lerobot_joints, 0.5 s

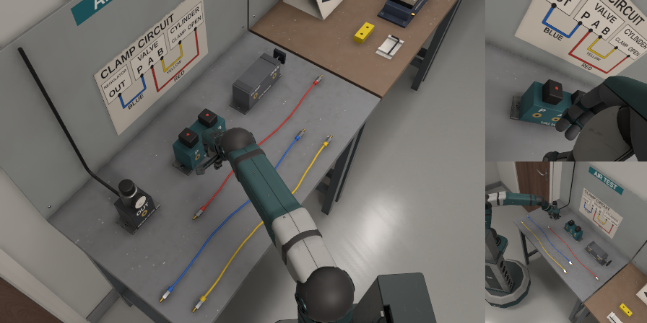R joints 68 4 95 43 3, 275 -488 214, 4 1 -100, 33 -94 0, 27, tips 15 26 124, 21 68 125, 4 68 125. Torso joints 482. Base. Camera 233 170 1238, -3 -53 -85, -100 6 -1
{"j1.pos": 68.1, "j2.pos": 4.1, "j3.pos": 95.2, "j4.pos": 43.5, "j5.pos": 3.5, "grip.pos": 28, "thumb_x.pos": 15.1, "thumb_y.pos": 26.1, "thumb_z.pos": 124.4, "index_x.pos": 21.1, "index_y.pos": 67.6, "index_z.pos": 125.2, "middle_x.pos": 4.2, "middle_y.pos": 67.8, "middle_z.pos": 125.2, "t1.pos": 482.1, "forward.pos": 0.0, "left.pos": 0.0, "turn_left.pos": 0.0}

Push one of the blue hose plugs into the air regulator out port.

{"j1.pos": 68.1, "j2.pos": 4.0, "j3.pos": 95.3, "j4.pos": 43.4, "j5.pos": 3.6, "grip.pos": 28, "thumb_x.pos": 15.1, "thumb_y.pos": 25.8, "thumb_z.pos": 124.4, "index_x.pos": 21.0, "index_y.pos": 67.3, "index_z.pos": 125.8, "middle_x.pos": 4.2, "middle_y.pos": 68.3, "middle_z.pos": 125.8, "t1.pos": 482.1, "forward.pos": 0.5, "left.pos": 0.0, "turn_left.pos": 5.9}
